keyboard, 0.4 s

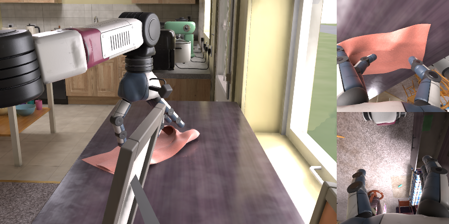R -748 153 184, 0 100 0, 100 0 -4, 126, tips 0 -75 145, 23 74 147, 0 74 147, -23 74 147. L -62 275 759, 0 100 0, -78 0 -63, 74, tips 0 47 145, 23 -102 129, 0 -45 146, -23 -103 129. Camera 1382, 0 28 96, 100 -1 0

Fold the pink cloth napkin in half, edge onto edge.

L> a6 f17 q10
